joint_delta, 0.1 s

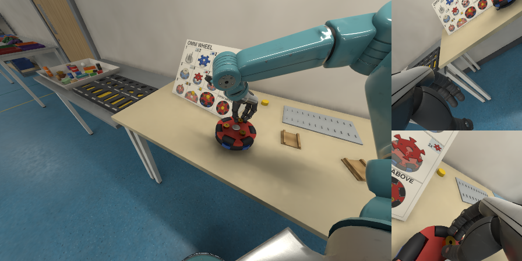R joints 139 44 -128 113 88 -104 148, 481 -337 96, 0 -4 -100, 1 -100 4, 19, tips 17 30 125, 24 63 126, 7 63 125. L joints -9 75 60 131 105 -90 1, 362 361 173, 0 0 -100, -82 58 0, 31, tips 15 -24 125, 24 -70 126, 6 -70 125. Torso joints 201. Base. Head -23 44. Camera 190 -31 407, 66 -27 -70, -38 -92 0

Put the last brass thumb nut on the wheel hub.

R540589489619364574296506t499497500i500505500m500505500 L501500502501501499501499t500500500m500501500 B500500500 E501500
